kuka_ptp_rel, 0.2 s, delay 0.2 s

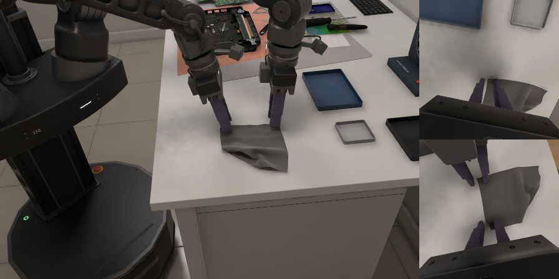R joints -38 63 10 75 -36 48 24, 501 237 772, 20 14 -97, 67 -74 3, 25. L joints 7 42 -9 75 -11 62 33, 586 315 774, -4 -8 -100, 65 -76 3, 24. Torso joints 451. Camera 965 -271 1303, -55 53 -65, 74 67 -8

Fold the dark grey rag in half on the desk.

R: PTP_REL {A1 0.06, A2 0.01, A3 0.08, A4 -0.11, A5 0.13, A6 0.56, A7 -0.34}
R: GRIP(25.0)
